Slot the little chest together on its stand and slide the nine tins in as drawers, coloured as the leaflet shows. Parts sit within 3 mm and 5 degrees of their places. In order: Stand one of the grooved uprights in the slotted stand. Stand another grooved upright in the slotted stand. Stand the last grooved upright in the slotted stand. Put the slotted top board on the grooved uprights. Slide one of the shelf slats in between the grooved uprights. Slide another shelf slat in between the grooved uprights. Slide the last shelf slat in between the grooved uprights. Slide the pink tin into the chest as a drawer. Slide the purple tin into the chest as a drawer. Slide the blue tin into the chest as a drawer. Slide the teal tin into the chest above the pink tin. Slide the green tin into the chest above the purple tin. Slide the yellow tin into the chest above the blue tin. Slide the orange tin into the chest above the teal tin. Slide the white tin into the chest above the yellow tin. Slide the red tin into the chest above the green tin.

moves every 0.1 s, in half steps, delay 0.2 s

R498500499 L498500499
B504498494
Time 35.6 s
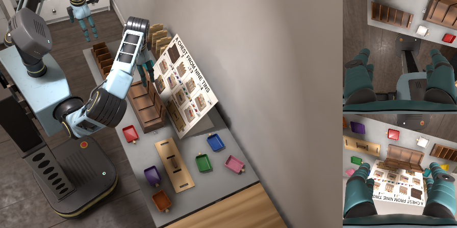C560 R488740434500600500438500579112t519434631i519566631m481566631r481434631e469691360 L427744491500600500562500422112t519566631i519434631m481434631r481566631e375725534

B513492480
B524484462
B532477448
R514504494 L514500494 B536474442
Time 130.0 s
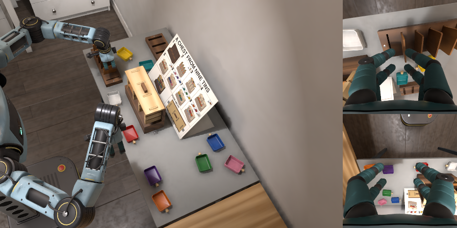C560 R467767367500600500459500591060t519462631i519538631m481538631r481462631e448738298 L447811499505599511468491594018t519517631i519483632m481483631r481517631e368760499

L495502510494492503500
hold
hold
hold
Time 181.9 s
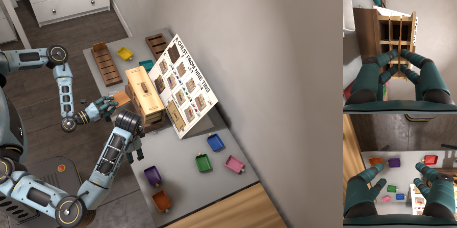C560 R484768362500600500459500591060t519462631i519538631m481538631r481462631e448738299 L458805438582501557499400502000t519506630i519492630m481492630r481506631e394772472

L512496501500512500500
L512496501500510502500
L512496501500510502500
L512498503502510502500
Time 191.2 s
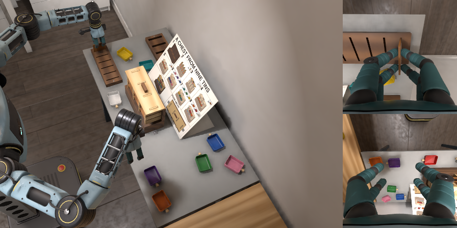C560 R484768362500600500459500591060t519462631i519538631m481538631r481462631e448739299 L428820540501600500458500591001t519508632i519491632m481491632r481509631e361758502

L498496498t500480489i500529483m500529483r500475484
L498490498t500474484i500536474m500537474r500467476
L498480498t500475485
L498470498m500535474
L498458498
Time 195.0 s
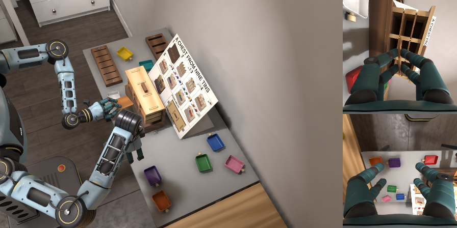C560 R484768362500600500459500591060t519462631i519538631m481538631r481462631e448738299 L464806433583520553510403520000t519506631i519492631m481493631r481507630e398763470

L522496466517514496500
L514498481510508497500
Lt500477486i500535474
hold
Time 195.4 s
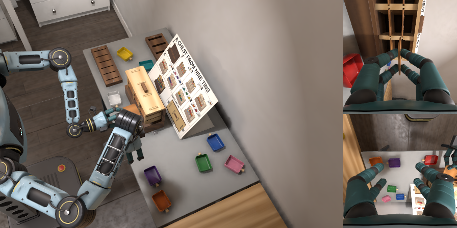C560 R484768362500600500459500591060t519462631i519538631m481538631r481462631e448738299 L471805421590506543506400503000t519506631i519492631m481493631r481507630e402763461

hold
L498498502
hold
hold
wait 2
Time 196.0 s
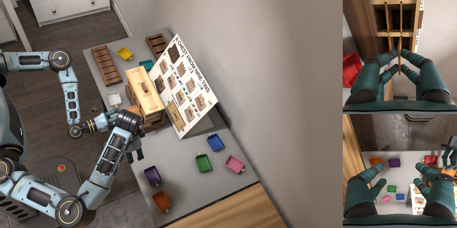C560 R484768362500600500459500591060t519462631i519538631m481538631r481462631e448738299 L472805420591505542505400501000t519506631i519492631m481493631r481507630e403763460

L496498504
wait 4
L502498502
L504498502
L508498505
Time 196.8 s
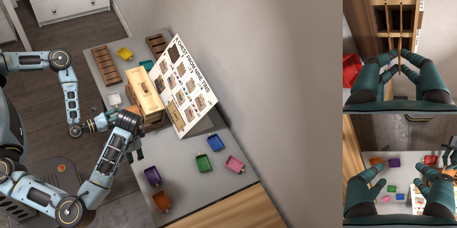C560 R484768362500600500459500591060t519462631i519538631m481538631r481462631e448738299 L472805420591505542505400501000t519506631i519492631m481493631r481507630e402763460

L510498505
L510498505
L510498505
L509498507
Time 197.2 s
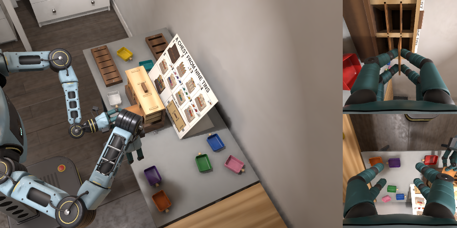C560 R484768362500600500459500591060t519462631i519538631m481538631r481462631e448738299 L473805421591505542505400501000t519506631i519492631m481493631r481507630e402762460

L511500507
L509500507
L508500505
L504498504
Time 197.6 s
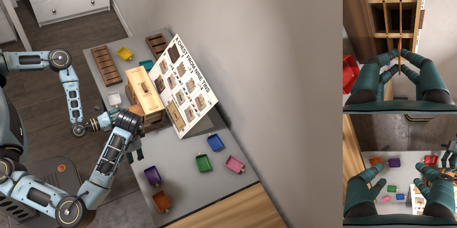C560 R484768362500600500459500591060t519462631i519538631m481538631r481462631e448738299 L475805422591505542505400501000t519506631i519492631m481493631r481507630e403762460

hold
hold
hold
L506498505500498500500
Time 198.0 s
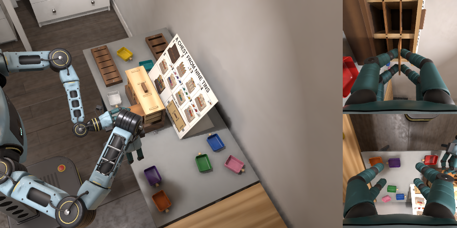C560 R484768362500600500459500591060t519462631i519538631m481538631r481462631e448738299 L477805423591505542505400501000t519506631i519492631m481493631r481507630e402762460

L513500507
L529500513502498500500
L538500516
L546500519502498498500
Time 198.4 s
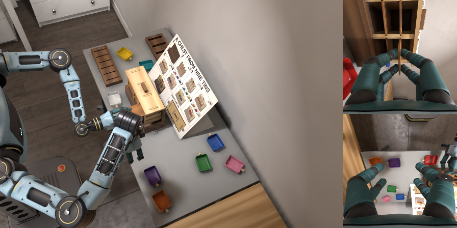C560 R484768362500600500459500591060t519462631i519538631m481538631r481462631e448738299 L478805423590505543505400501000t519506631i519493631m481493631r481507630e403762460

L548498521
L546498521
L542498521500500498500
L532500518
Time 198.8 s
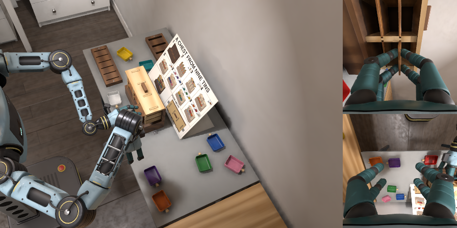C560 R484768362500600500459500591060t519462631i519538631m481538631r481462631e448738299 L487805427590504544504400499000t519506631i519492631m481493631r481507630e403763458

L525500515
L515498510
L509498507
hold
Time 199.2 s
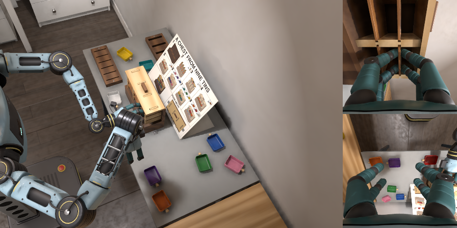C560 R484768362500600500459500591060t519462631i519538631m481538631r481462631e448738299 L493805430590503544504400499000t519506631i519493631m481493631r481507630e403764457

hold
hold
Lt500488494i500520489m500519489r500482490
Lt500501500i500501500m500499500r500500501
Lt500502500i500498500m500498500r500502500
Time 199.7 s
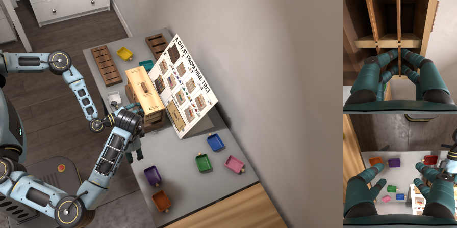C560 R484768362500600500459500591060t519462631i519538631m481538631r481462631e448738299 L493805430590503544504400499000t519506631i519493631m481493631r481507630e403764457

Lt500504500i500496500m500496500r500504500
Lt500506499i500495499m500495499r500505499
Lt500506500m500496500r500506500
Lt500505500i500498500r500506500
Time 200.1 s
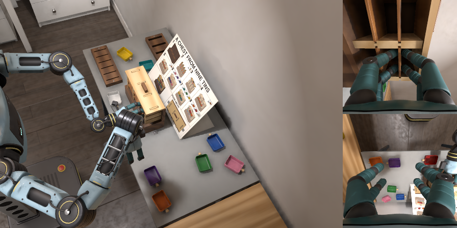C560 R484768362500600500459500591060t519462631i519538631m481538631r481462631e448738299 L494805430590503544504400499004t519510631i519489631m481490631r481510631e403764457

Lt500504500r500501500
L492498499t500502500
L485498494t500498500i500503499m500504499r500497500
L471498489t500498500m500503499r500498500e500494504
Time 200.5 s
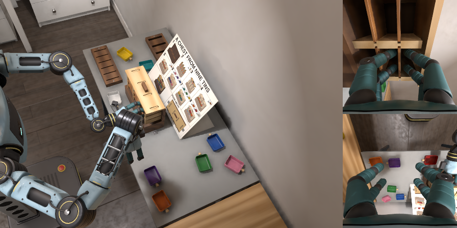C560 R484768362500600500459500591060t519462631i519538631m481538631r481462631e448738299 L494805430590503544504400499012t519515631i519486631m481487631r481515630e403764457

L460498484t500501500i500500499m500500499r500501500e502492500
L455498485t500503500i500496500m500495500r500504500
L459496492496496502500i500495501m500494501r500504501
L455490503487490505500t500511501i500486501m500486501r500512501
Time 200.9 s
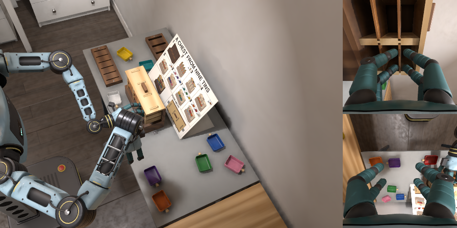C560 R484768362500600500459500591060t519462631i519538631m481538631r481462631e448738299 L489805428590503544504400499011t519515631i519488630m481489630r481513630e403763458

L444482516475480509500t500522501i500476501m500476501r500523501
L432474533463470512500t500525500i500474500m500474500r500526500
L423468546452462517500
L420464556446456520500
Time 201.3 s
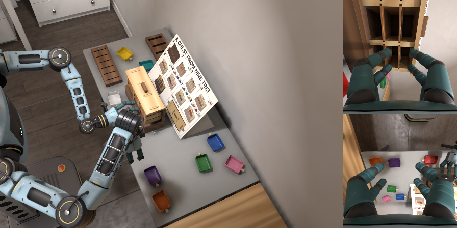C560 R484768362500600500459500591060t519462631i519538631m481538631r481462631e448738299 L481803428587511549507401509044t519531632i519471632m481471632r481529632e402762461

L419462560443454522500
L419460562441452522500
L419460564442452520500
L419462564441452522500e462492556
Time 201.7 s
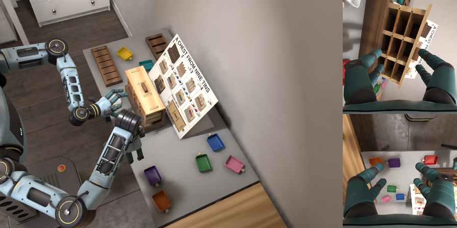C560 R484768362500600500459500591060t519462631i519538631m481538631r481462631e448738299 L467798437570537560512410542070t519543631i519457631m481457631r481543631e398761471

L421462566443452522500e459468560
L421460566443452522500e453446565
L419460566443452522500e442438568
Re502498504 L419460566441452524500e430432569
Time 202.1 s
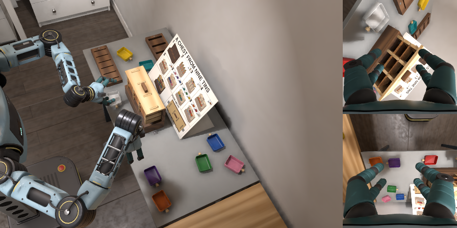C560 R484768362500600500459500591060t519462631i519538631m481538631r481462631e448738299 L455793446551562559507428569070t519543631i519457631m481457631r481543631e391760481

L417462565441452524500e419430566
L417462565439452524500e407434562
L419462564439452524500e399452558
L423462560441456522500e402476548
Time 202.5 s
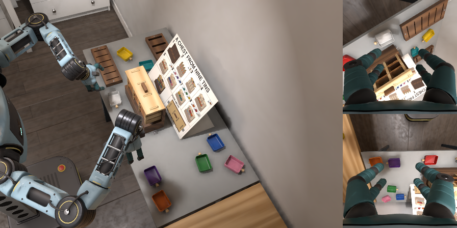C560 R484768362500600500459500591060t519462631i519538631m481538631r481462631e448738299 L439787458525587542490459591071t519543631i519457631m481457631r481544631e379749493

L430468557448460521500e409494539
L441474548456466517500
L454480537466474514500
L467484527477480510500
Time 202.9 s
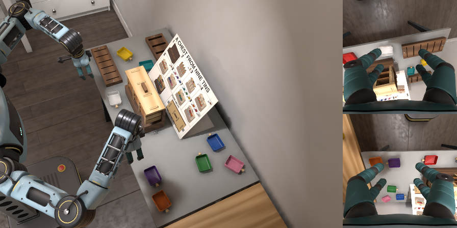C560 R484768362500600500459500591060t519462631i519538631m481538631r481462631e448738299 L427782466509598518472485595071t519543631i519457631m481457631r481544631e362743502

L478490516485488506500
L485494508491492505500
hold
L496498502
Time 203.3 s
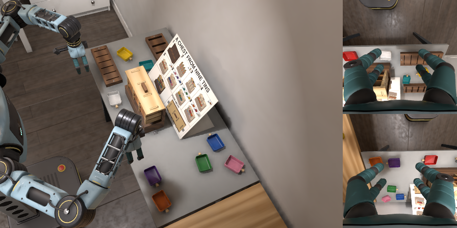C560 R484768362500600500459500591060t519462631i519538631m481538631r481462631e448738299 L420779471502600502460499592071t519543631i519457631m481457631r481544631e354744504

hold
hold
hold
hold
hold
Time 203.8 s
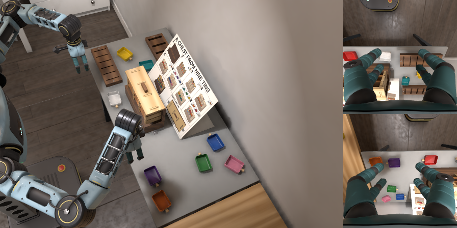C560 R484768362500600500459500591060t519462631i519538631m481538631r481462631e448738299 L420779472500600500459500591071t519543631i519457631m481457631r481544631e353744504

L498500498
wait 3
B501500500
B504500500
B511499500
B519498500
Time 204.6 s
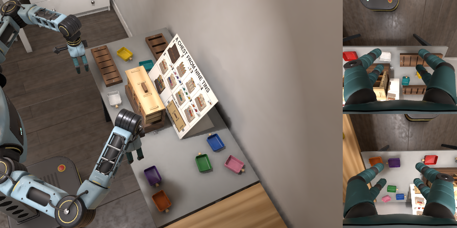C560 R484768362500600500459500591060t519462631i519538631m481538631r481462631e448738299 L420779472500600500459500591071t519543631i519457631m481457631r481544631e353744504

B527498500
B533498500
B540497500
B545497500
